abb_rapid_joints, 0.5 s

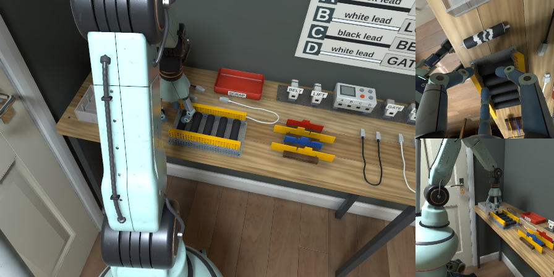R joints 11 9 120 2 41 58, 365 -73 888, -2 -1 -100, 35 -94 0, 46, tips 0 -31 146, 27 16 147, -26 16 146. Torso joints 195. Base. Camera -276 -68 1612, 60 -10 -80, -12 -99 3
MoveAbsJ [10.6,9.2,120.3,1.9,40.9,57.8], vmax, fine, tool0;
g_MoveTo 45.7;
Set_thumb [0.0,-30.9,146.3];
Set_index [27.0,15.8,146.7];
Set_middle [-26.0,15.8,146.2];
Set_torso [194.6];
Set_base [0.0,0.0,0.0];

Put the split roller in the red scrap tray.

MoveAbsJ [5.2,11.6,116.5,1.0,42.0,85.8], vmax, fine, tool0;
Set_thumb [0.0,-30.7,146.3];
Set_index [27.0,15.7,146.8];
Set_middle [-26.3,15.9,146.3];
Set_base [-0.2,0.0,0.0];
